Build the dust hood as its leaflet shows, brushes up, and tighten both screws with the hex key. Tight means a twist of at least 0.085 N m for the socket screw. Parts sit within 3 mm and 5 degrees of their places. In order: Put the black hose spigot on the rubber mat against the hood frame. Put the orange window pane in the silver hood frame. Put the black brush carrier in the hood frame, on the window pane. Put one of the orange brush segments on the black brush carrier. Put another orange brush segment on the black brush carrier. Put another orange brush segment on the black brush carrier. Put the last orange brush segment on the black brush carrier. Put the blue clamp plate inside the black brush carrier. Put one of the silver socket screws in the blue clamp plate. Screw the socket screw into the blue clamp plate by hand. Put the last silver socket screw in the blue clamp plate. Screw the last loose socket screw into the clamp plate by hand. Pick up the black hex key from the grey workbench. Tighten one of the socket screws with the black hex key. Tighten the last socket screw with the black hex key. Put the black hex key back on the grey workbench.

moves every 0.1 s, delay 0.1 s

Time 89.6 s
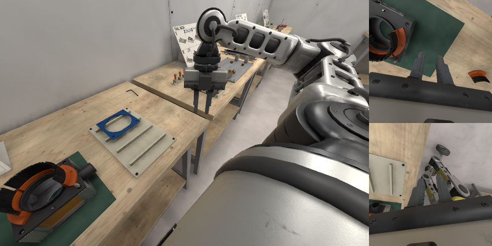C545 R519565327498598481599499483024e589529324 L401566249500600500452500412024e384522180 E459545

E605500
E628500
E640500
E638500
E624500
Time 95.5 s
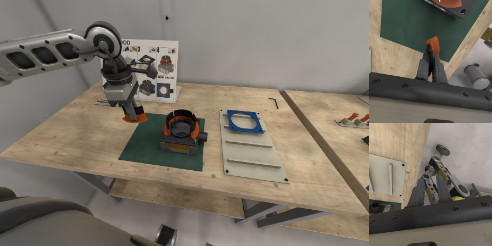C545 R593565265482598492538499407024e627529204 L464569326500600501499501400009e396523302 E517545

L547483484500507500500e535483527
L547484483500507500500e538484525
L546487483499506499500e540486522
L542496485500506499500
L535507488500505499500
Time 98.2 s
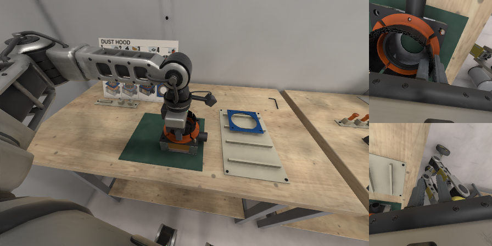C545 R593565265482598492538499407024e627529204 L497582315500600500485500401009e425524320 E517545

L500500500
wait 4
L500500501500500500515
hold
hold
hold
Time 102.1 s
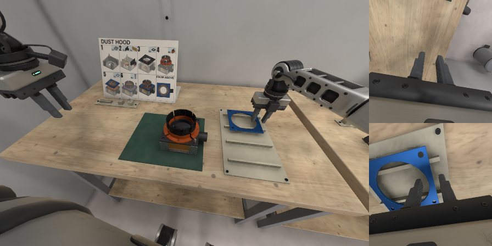C545 R582596347500600500599500484034e595539276 L413558319500600500485500401024e375532265 E517545

hold
R500500500500500500466
hold
hold
hold
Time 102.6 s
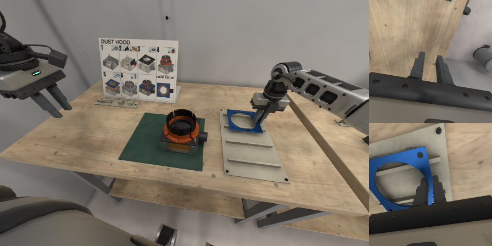C545 R582596347500600500599500484011e595539276 L413558319500600500485500401024e375532265 E517545

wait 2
R500482500e500500499 L514505498500487489506e499506494
R497464499e502483501 L528508496499475478500e497510484
R487456495 L533508494497471474500e497510479
R475458490 L533508493495471473500e498510476
R464469485 L534506493492471473500
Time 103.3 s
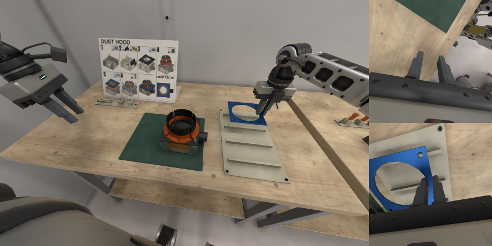C545 R576579345501600500599499484011e597531276 L426562317534594503525494403030e374536257 E517545

R457479481 L534505493489473472500
R454484479 L534505493487475472500
R452485479 L533504494485476472500e501509476
R453486480 L532503494482478472500e502510480
R453486480500501500500 L531503494480480471500e503510483
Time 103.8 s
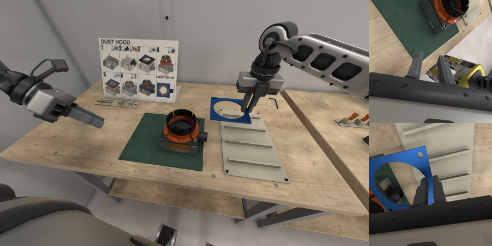C545 R554571335501600500599499484011e595529277 L443564314571570507551456426030e374539247 E517545

R453485480e486488507 L530503494478483471500
R452485480e481483509 L530503493477485471500
R452485480500500501500e479485509 L529503494475487471500
R453487480 L529503495474490471500
R455491480 L528502494474494472500
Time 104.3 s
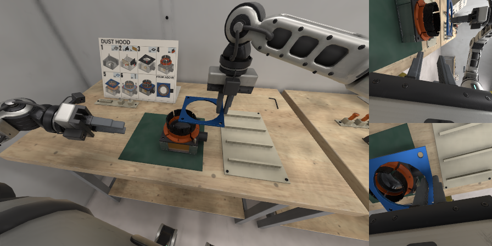C545 R528562324501600501599499483011e586522282 L459566310596528509529409471030e375544240 E517545

R459498482500500500500 L526502494476496474500e500505513
R472510488 L515502497485498483500e499501511
R486520494 L505501499494499494500
R495515498500500501500
R499505500
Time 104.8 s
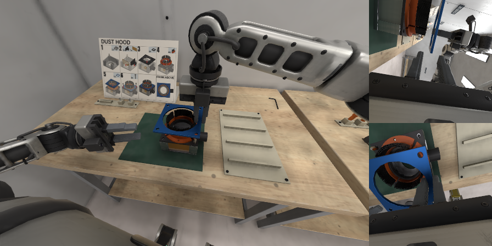C545 R512567318501600501599499483011e576523286 L468567308599500510500400500030e375546245 E517545

hold
hold
L518500502500501500492e497490521
L534501504e497483542
L535502504e500484544
L526501503e503488535
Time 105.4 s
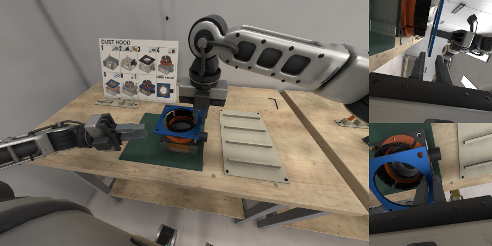C545 R512567318501600501599499483011e576523286 L477567309600500509500400500022e375541259 E517545

L514500501501500500500
hold
hold
L500500500500500500478
hold
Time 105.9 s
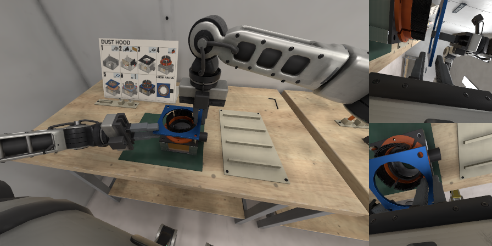C545 R512567318501600501599499483011e576523286 L482567310600500509500400500022e375539264 E517545

hold
hold
R500499500501500500519
hold
R500500500500500500500
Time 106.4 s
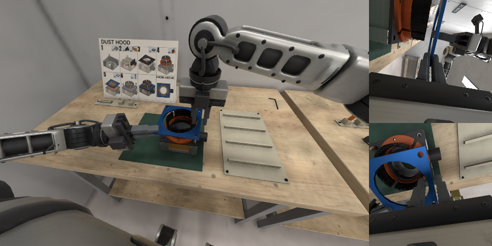C545 R512567318501600501599499483030e576523286 L482567310600500509500400500006e375539264 E517545

hold
R500498500
R500485500
R500474500e498482498
R500481500e498484498
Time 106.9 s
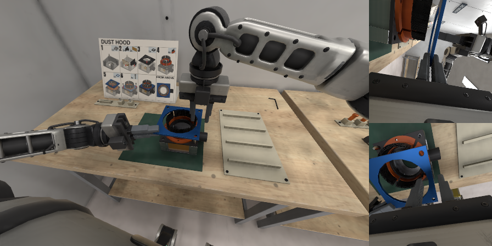C545 R512561318501600501599499483030e575519285 L482567310600500509500400500006e375539264 E517545

hold
L500500500500500500500
R500500500
L500499501
L501499510
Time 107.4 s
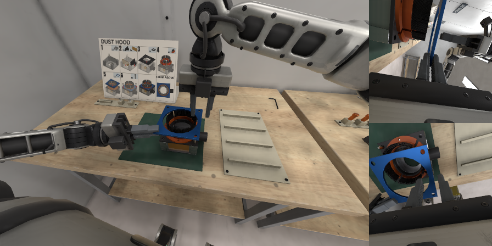C545 R512559318501600501599499483030e575517285 L483567310600500509501400500006e375539264 E517545

L503500518500499499500
L502504516500498499500
L500510510
L500513504
L501515501
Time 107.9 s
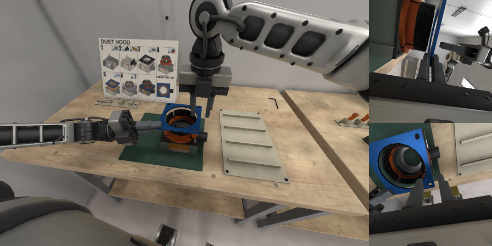C545 R512559318501600501599499483030e575517285 L483571317599500511500400500006e378534275 E517545

L501516500
L500515500
L500510500
hold
hold
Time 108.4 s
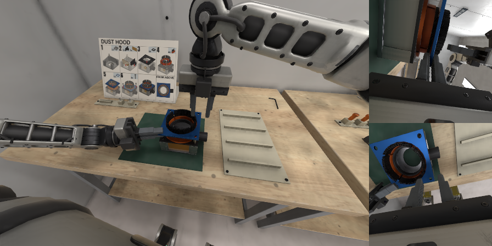C545 R512559318501600501599499483030e575517285 L484577317599500511500400500006e381533281 E517545

hold
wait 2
L499501500
L499503501500500500500e501502499
L499505501499500501500e501502499
L499506500e501501500
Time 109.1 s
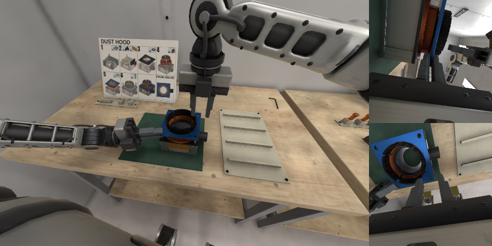C545 R512559318501600501599499483030e575517285 L483578317599501511501400501006e381533281 E517545

L500505500499500501500e501501501
L501505500499500502500e501501501
Le500501500
hold
hold
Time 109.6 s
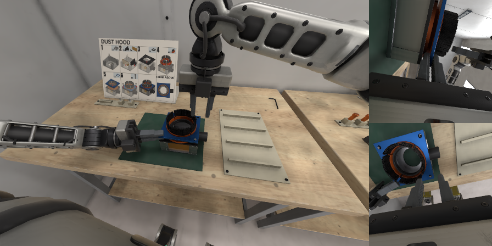C545 R512559318501600501599499483030e575517285 L483580317599503511503400502006e381534281 E517545

hold
L500500500500500499515
L500500500500500499505
hold
hold
L497500500
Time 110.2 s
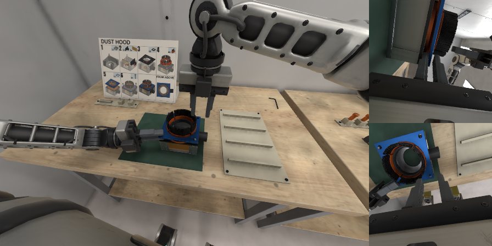C545 R512559318501600501599499483030e575517285 L483580317599503511502400502011e381534281 E517545

L491499499
L487499499
L486499499
L482499498
L476499497e492498479
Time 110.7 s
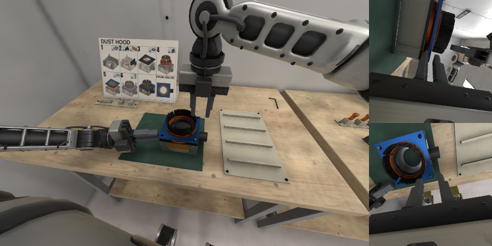C545 R512559318501600501599499483030e575517285 L478580316599503511503400502011e379534276 E517545

L479500498e495496485
L490500499e498497494
Le499499499
hold
hold
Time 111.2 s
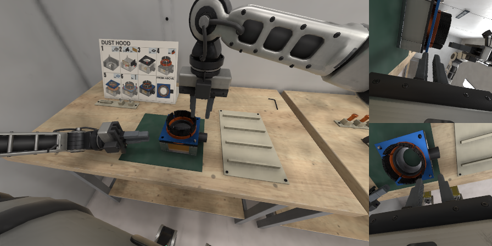C545 R512561318501600501599499483030e575518285 L471581316599503511502400502011e376534270 E517545

hold
R521499492 L493480502499500502500
R543499484e521501494 L485464505498500504539e492495464
R552499479e549504478 L482472517496500513500
R550500479 L481491532492500521500
R549500480e545497470 L480501543491498524500
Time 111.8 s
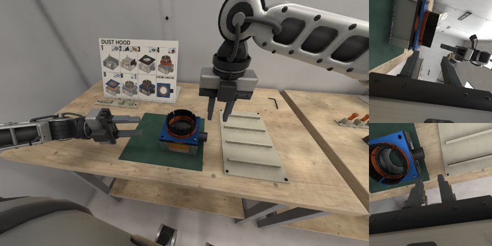C545 R527560312501600501599499483030e589519280 L466570319599513510512401505050e374532261 E517545

R549499480e541493466 L479506544491497525500
R549498480499500500500e539497463 L478507543491497525500
R548499480e536504462 L478509542491496526500
R548499481e532506461 L478508543491496526500
R549499481e529506458 L477507543492495526500
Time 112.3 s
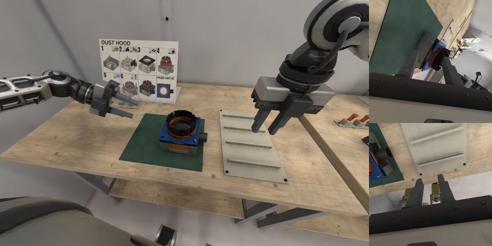C545 R556560300500600501599500483030e615520256 L453574345578562508559422523050e379531278 E517545

R549499480e526505455 L477507543493495526500
R549499479 L476507543493495527500
R549500479499500500500 L476507542493494527500
R546500480 L476507542494494527500e536488541
R528500488 L476505542495494527500e541484540
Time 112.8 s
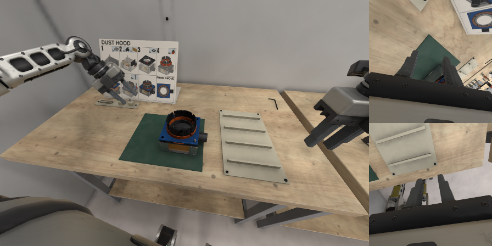C545 R583559288500600500599500483030e626523231 L440577368539592504584462539050e395529301 E517545

R509500496 L476504541496494526500e546487538
L479511534497495522500
L484518525498497517500
R500500500 L491514513499499510500
hold
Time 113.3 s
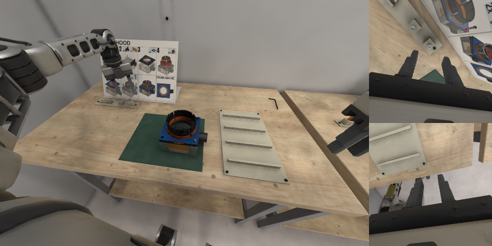C545 R587559286500600500599500483030e627523229 L430582385503600500588497548050e413526315 E517545

hold
hold
L500513498500500500476
L501524496
L501525497
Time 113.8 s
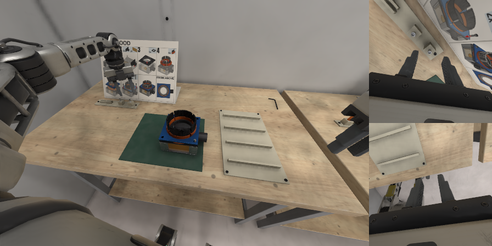C545 R587559286500600500599500483030e627523229 L430585386500600500588500548036e414527316 E517545

L501518499
L500510500
L500503500
hold
L500500500500500500474
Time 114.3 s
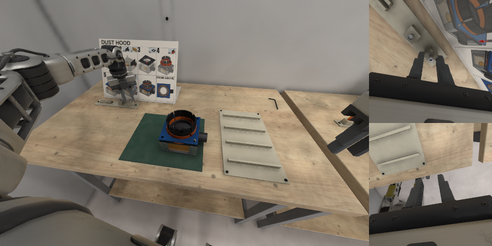C545 R587559286500600500599500483030e627523229 L430593385500600500588500548026e414531315 E517545

hold
hold
hold
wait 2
L500486499
L503472497500499500500
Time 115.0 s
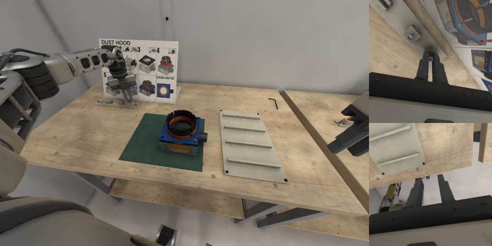C545 R587559286500600500599500483030e627523229 L430591385500600500588500548009e414530315 E517545

L516470490500495500500
L531478483500490500500
L540485478500488500500
L543490476499487500500
L544491476499487500500
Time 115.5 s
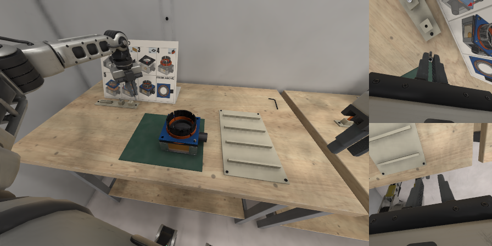C545 R587559286500600500599500483030e627523229 L446580376500600500578500562009e410525313 E517545

L545492476500487500500
L545491475500487500500
L544491475500487499500
L544491475499486499500e514490506
L544491476499486500500e519489508
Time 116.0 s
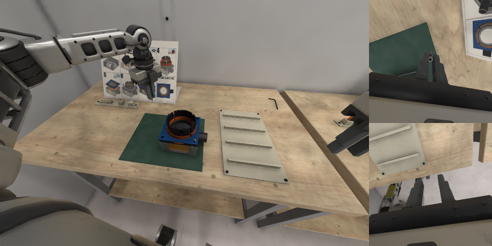C545 R587559286500600500599500483030e627523229 L470575362500600500560500580009e415521315 E517545

L545491476500487500500
L544492476500487500500
L543491476500487499500
L543491476500487499500
L544491476500487500500
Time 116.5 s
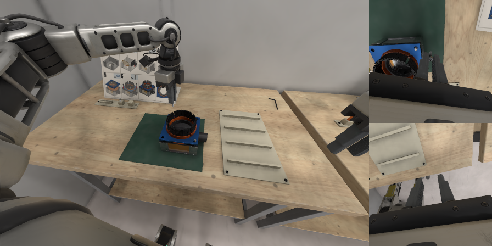C545 R587559286500600500599500483030e627523229 L492571350500600501541500591009e425518319 E517545

L544491476499487500500
L542495477499487500500
L537500480500488500500
L523511488500493499500
L508519495500497499500
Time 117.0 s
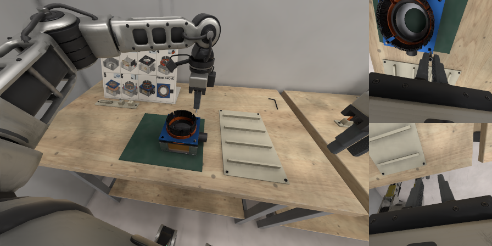C545 R587559286500600500599500483030e626524229 L514570338500600500519500598009e444516322 E517545

L500515499
L499505501
hold
L500500500
hold
L499502501
L499504503
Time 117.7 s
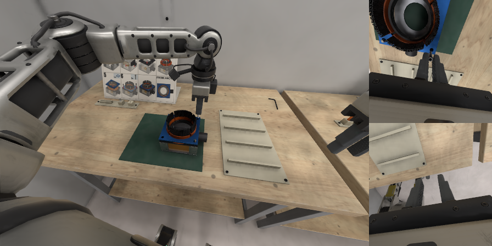C545 R587559286500600500599500483030e627523229 L514574337500600500518500598009e444518322 E517545

L499505503
L499505502
L499505501
L500504500
L500505500
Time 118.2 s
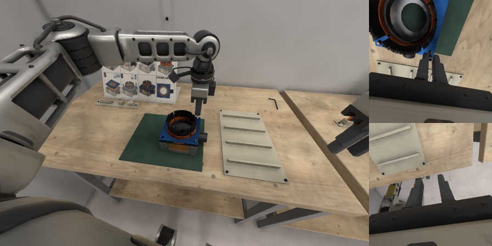C545 R587559286500600500599500483030e627523229 L514576339500600500518500598009e443519323 E517545

L500505500
L500505500
L500505500
L499506500
L500506501
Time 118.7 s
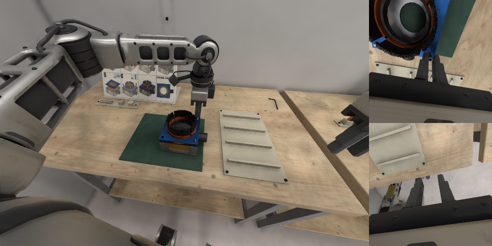C545 R587559286500600500599500483030e627523229 L514579339500600500518500598009e443520323 E517545

L500505501
L500504500
L500500500
hold
hold
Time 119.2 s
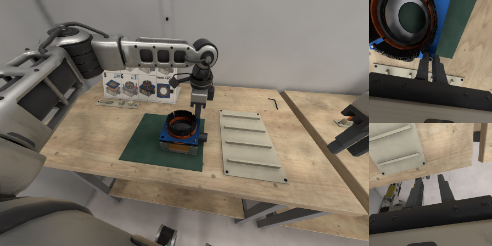C545 R587559286500600500599500483030e627524229 L514580339500600500518500598009e443521323 E517545

hold
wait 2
L500496500
L499491500
L500489499
L500489499
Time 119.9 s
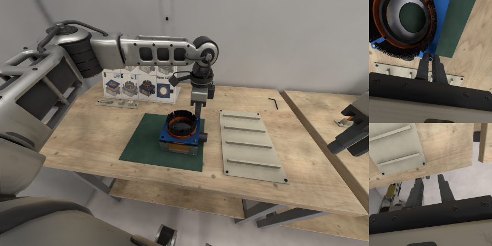C545 R587559286500600500599500483030e627523229 L513578339500600500518500598009e443519323 E517545

L501489500
L500490501
L500494500
hold
hold
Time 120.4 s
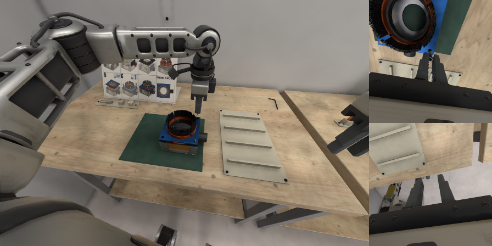C545 R587559286500600500599500483030e627523229 L514573339500600500518500598009e443518322 E517545

L500500500
hold
L500502500
L500505500
L500506499
L501505499
L501505500
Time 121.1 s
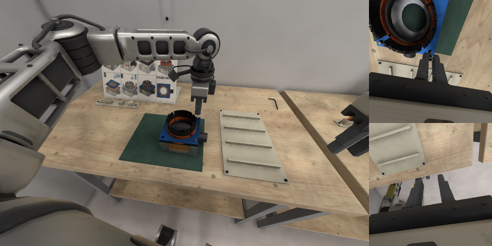C545 R587559286500600500599500483030e627523229 L514575338500600500518500598009e443519323 E517545

L500506500
L500506500
L499505500
L499505500
L499506500
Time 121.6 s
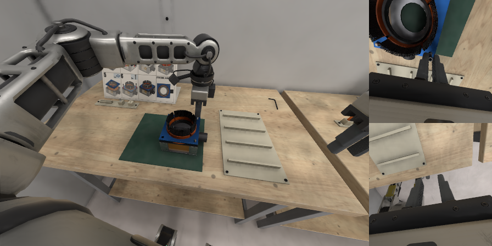C545 R587559286500600500599500483030e627523229 L514578338500600500518500598009e443520323 E517545

L500506500
L500506500
L500505500
L500500500
hold
hold
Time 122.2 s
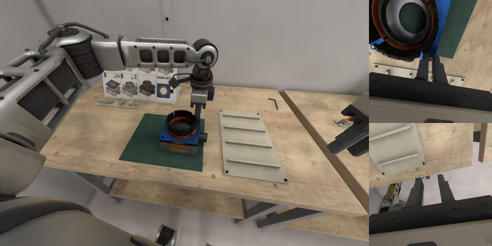C545 R587559286500600500599500483030e627523229 L513580338500600500518500598009e443521323 E517545

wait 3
L500499500
L500496500
L500491499
L500489500
L500489500
L501490500
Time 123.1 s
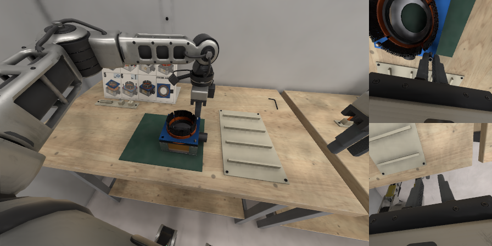C545 R587559286500600500599500483030e627523229 L513576338500600500518500598009e443519323 E517545

L500490500
L500494500
L500498500
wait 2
L500501500
L501503501
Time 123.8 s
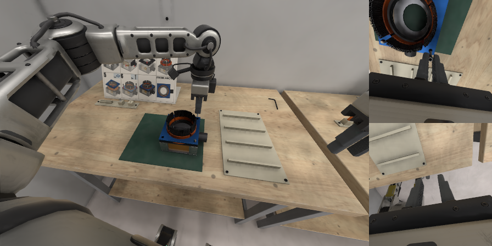C545 R587559286500600500599500483030e627523229 L514573338500600500518500598009e443518322 E517545

L501505501
L501505500
L500505500
L499505499
L499505499
